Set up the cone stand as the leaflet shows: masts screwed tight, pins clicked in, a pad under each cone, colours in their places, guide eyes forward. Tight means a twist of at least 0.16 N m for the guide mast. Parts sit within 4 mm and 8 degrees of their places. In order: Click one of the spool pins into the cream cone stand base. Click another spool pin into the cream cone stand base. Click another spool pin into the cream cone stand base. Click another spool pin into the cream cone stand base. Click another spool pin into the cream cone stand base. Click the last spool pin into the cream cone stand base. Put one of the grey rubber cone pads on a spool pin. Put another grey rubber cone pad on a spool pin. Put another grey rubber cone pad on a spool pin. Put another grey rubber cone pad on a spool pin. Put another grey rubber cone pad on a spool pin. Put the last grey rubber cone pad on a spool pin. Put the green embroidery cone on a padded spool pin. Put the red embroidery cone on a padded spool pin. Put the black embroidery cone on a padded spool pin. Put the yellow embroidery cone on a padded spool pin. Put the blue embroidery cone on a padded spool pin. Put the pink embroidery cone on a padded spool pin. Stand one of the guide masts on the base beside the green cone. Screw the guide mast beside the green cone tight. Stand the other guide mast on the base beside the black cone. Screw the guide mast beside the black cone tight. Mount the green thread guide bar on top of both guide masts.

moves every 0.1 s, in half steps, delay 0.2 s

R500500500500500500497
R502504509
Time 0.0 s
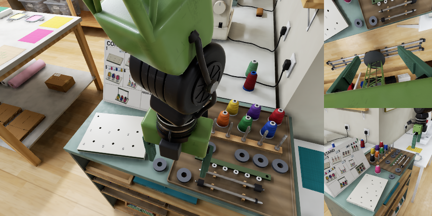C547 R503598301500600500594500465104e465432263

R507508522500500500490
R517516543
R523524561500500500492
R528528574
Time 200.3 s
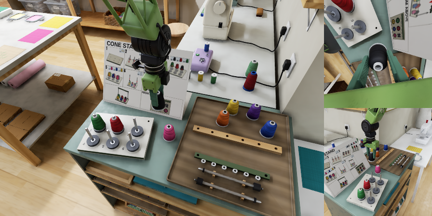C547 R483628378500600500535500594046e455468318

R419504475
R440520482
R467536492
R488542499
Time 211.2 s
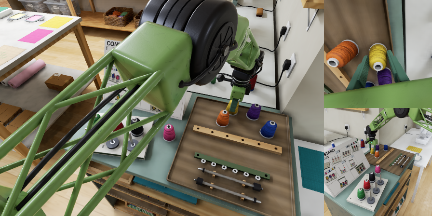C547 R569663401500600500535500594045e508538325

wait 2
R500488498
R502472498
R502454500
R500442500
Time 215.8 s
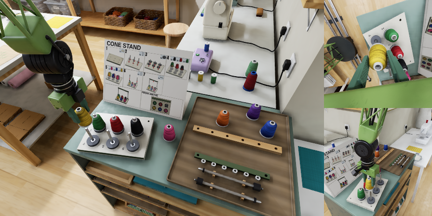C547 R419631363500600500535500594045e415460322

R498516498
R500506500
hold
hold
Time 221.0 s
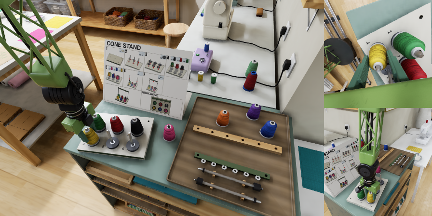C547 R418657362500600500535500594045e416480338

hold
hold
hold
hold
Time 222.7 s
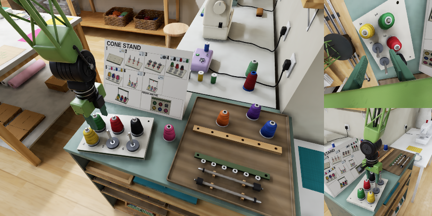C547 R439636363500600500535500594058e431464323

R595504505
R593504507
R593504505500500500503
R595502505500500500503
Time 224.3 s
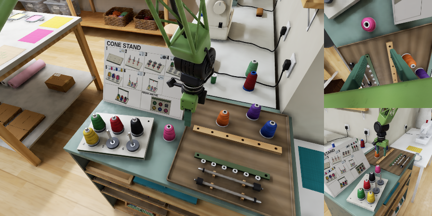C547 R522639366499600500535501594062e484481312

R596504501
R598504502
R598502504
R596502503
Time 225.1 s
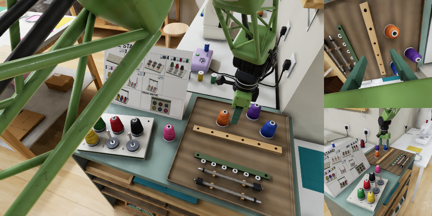C547 R563639368499600500535501594062e506497306

R597502506500500498504
R593504505
R589508504
R577524503500500500497
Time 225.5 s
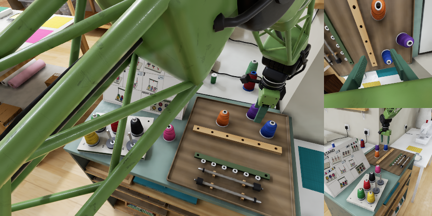C547 R584639369499600499535501594066e516508304

R563542502
R536564502
R514578501
R500576500
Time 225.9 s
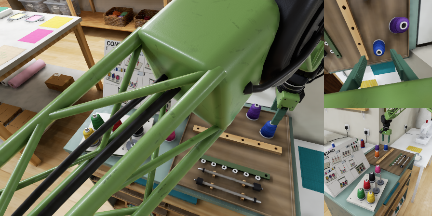C547 R597650369499600499535501594063e524524304

R498566500
R497548497
R498534498
R498516498
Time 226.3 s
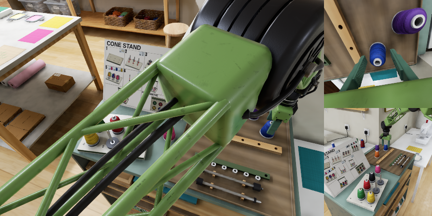C547 R597662369499600499535501594063e526533306

hold
R500498500
hold
R502500500500500500491
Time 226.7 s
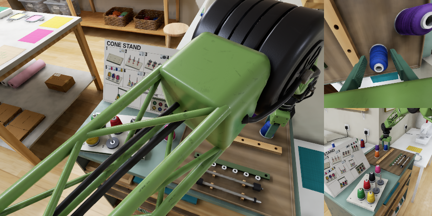C547 R597664369499600499535501594063e526534306

hold
R502500500
R502500500500500500483
hold
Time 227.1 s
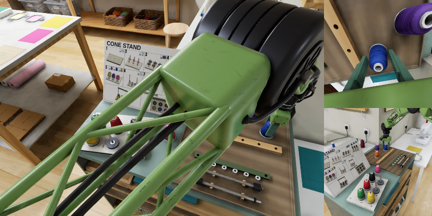C547 R597664369499600499535501594052e526535306

hold
hold
hold
hold
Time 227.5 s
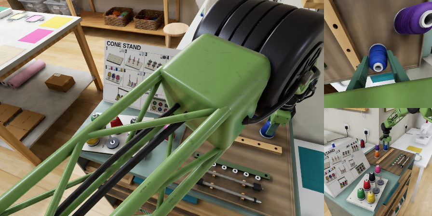C547 R597664369499600499535501594046e526535306

R500488500
R500472500
R500454500
R500442500
R498430500
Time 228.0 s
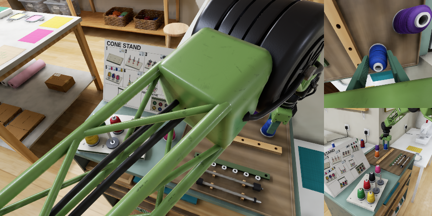C547 R597658369500600500535501594046e526531305

R500416500
R498410500
R496414499
R484426498
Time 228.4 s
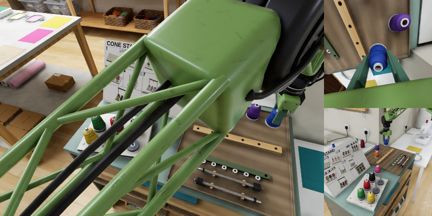C547 R597639369500600500535500594046e523519303

R470438497
R449458497
R431476497
R419492496
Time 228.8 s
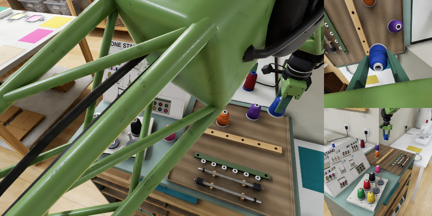C547 R591629368500600500535500594046e518506301

R413498496
R409500494
R407498495
R407500495
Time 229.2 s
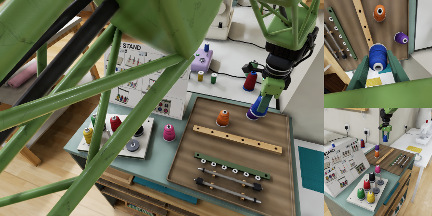C547 R573628367500600500535500594046e508494302

R407500495
R409500496
R409500494
R409500494
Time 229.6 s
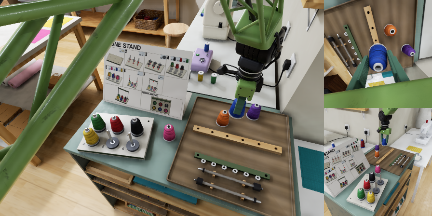C547 R553628366500600500535500594046e498484304

R410502492
R409500494
R409500496
R409500496
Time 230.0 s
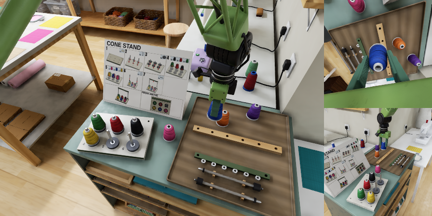C547 R533628365500600500535500594046e488476306

R409498496
R411498494
R413498494
R413498494
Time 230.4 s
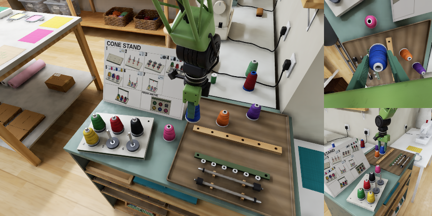C547 R514628364500600500535500594046e477470308

R411496494
R413496496
R410496498
R408500498
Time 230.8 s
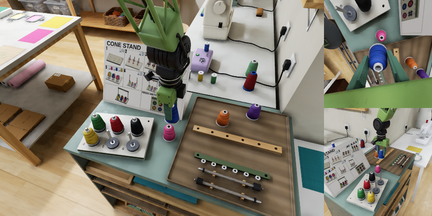C547 R493627362500600500535500594046e466465310

R407500495
R409500494
R412500492
R411502494
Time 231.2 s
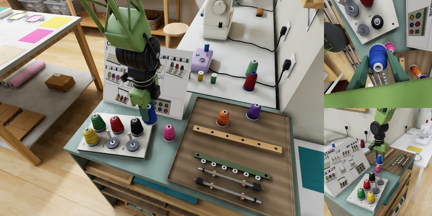C547 R475627362500600500535500594046e454461313

R409502494
R407500495
R409498496
R415500497
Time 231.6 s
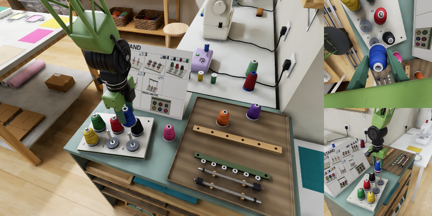C547 R456628360500600500535501594046e441459315

R423506495
R447522498
R471536500
R490538500
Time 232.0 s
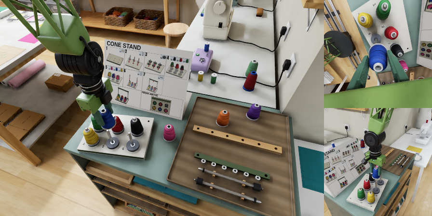C547 R440629360500600500534500594046e431459318

R496530499
R500518500
hold
hold
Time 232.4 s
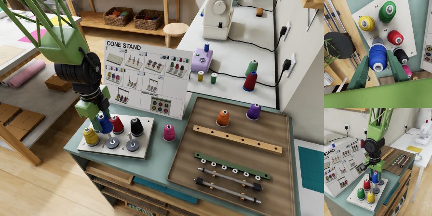C547 R439636360499600499535501594046e431463322

hold
hold
R500502498
hold
R500506500
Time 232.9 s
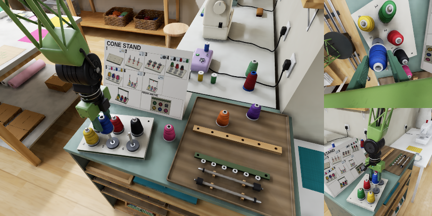C547 R439636360499600499535501594046e431464322

R500508500
R500510500
R500512500
R500512500
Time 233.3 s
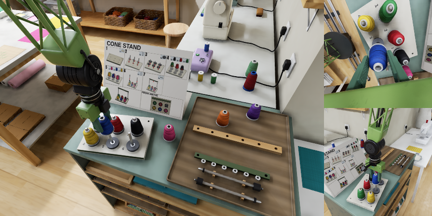C547 R439637359499600499535501594046e431465323

R500512500
R500510498
R500510500
R502512500
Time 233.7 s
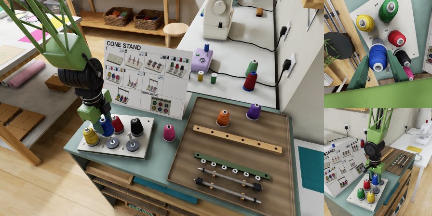C547 R439640359499600499535501594046e432467325

R500512500
R500512500
R500512500
R500512500
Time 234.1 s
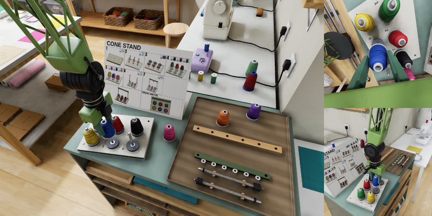C547 R439643359499600499535501594046e432469327

R500512500
R500510500
R500510500
R500512498
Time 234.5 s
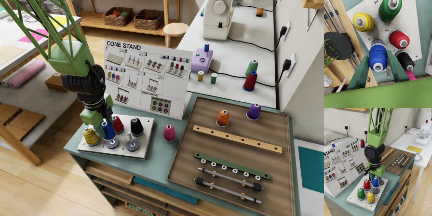C547 R439645359499600499535501594046e432471328

R500512498
R500510500
R500510500
R500510500
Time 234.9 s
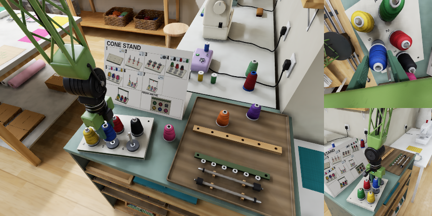C547 R439648359499600499535501594046e433473330

R500512500
R500512500
R500512500
R500510500
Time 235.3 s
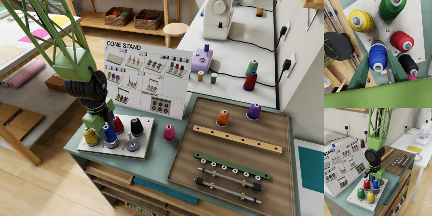C547 R439650359499600499535501594046e433475331

R498510500
R498510500
R500512500
R500512500
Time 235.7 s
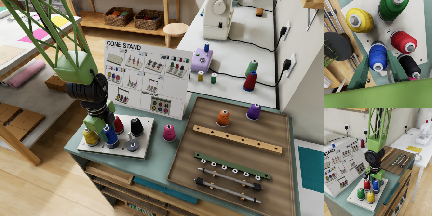C547 R439652359499600499535501594046e433477333

R500512500
R500510500
R500510500
R500510500
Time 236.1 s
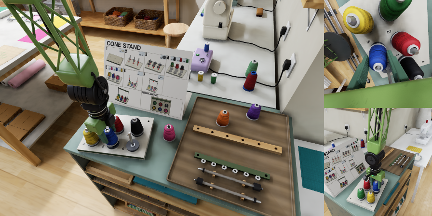C547 R439655359499600499535501594046e434479334

R500512500
R500512500
R500512500
R500500500
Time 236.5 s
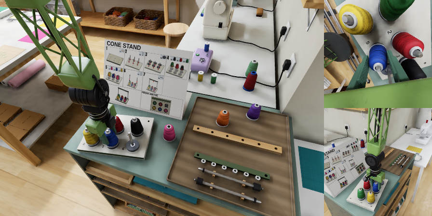C547 R439657359499600499535501594046e434481335

hold
hold
hold
hold
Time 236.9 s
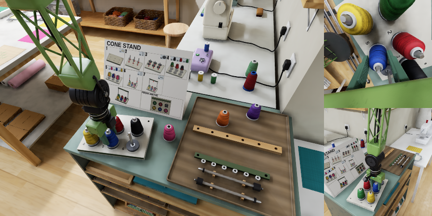C547 R439657359499600500535501594046e434481335

hold
R500500500500500500515
R500500500500500500508
hold
hold
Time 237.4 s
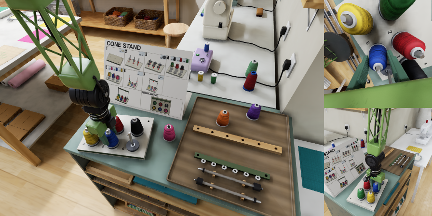C547 R439657359499600499535501594054e434481335

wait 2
R500488500
R500474500
R498458498
R500446498
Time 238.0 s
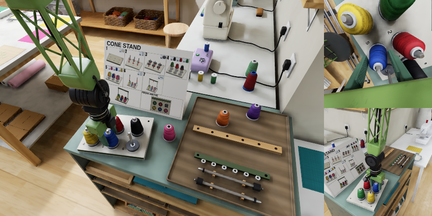C547 R439655359499600499535501594054e434479334

R502432500
R506424501500500500504
R523438505
R545458510500500500503
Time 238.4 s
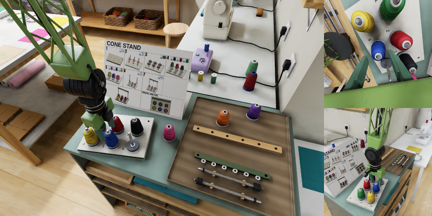C547 R439643359500600500534500594054e432467325

R569484514
R583502515
R591512517
R591512517500500500503
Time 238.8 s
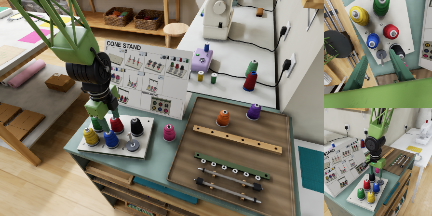C547 R453636361499600500534500594057e441465321

R591506515
R591504517
R591508517
R589510516500500498504
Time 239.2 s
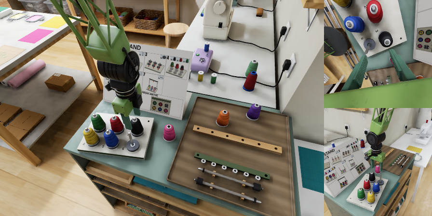C547 R470638364499600500534501594060e454469320

R589508516
R584512517
R565534513
R543556508
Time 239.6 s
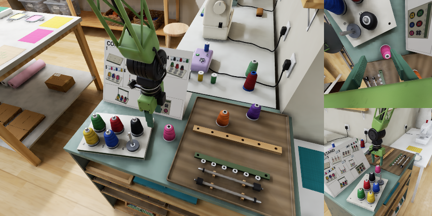C547 R491640368500600500534500594064e466475319

R520572503
R508578502
R502574500
R500560502
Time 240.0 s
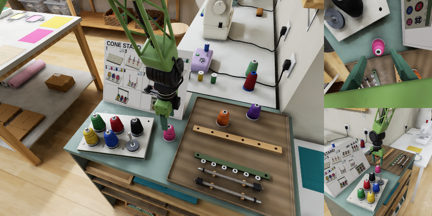C547 R497652369500600500534501594064e472487324

R500544500
R498532500
R500516500
hold
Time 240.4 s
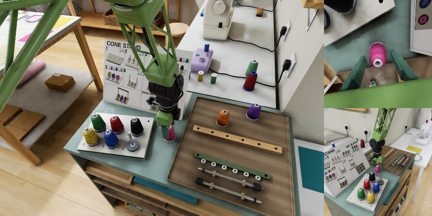C547 R497664369500600500535500594064e475495328

R500500500
hold
R498502500500500500490
hold
